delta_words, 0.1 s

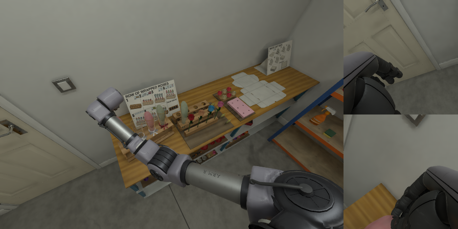R -311 561 423, 3 100 -2, -69 3 73, 0, tips 15 41 124, 21 53 125, 5 51 125, -12 42 56, -28 40 51. L -475 691 -131, 0 100 0, 74 0 -67, 96, tips 15 12 123, 26 -105 124, 5 -106 125, -16 -106 122, -40 -102 103. Base. Head -48 52. Camera 944, 0 79 62, 100 0 0

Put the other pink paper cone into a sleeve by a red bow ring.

R left 1 down 20 tipaway 0t501509497i500496499m500495498r500500500l500500501 B500500500
